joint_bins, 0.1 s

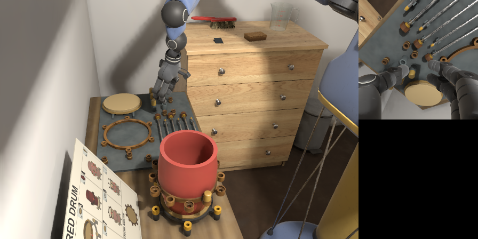R joints 112 63 -132 120 -72 -16 98, 622 -495 138, 12 -22 -97, 69 72 -8, 36, tips 0 -30 176, 15 28 178, -15 28 178. Torso joints 742. Base. Camera 810 571 782, -19 -79 -58, -98 21 3

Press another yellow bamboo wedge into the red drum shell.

122 134 134 120 130 126 115 61 128 128 128 128 128 128 128 128 128 127 128 128 128
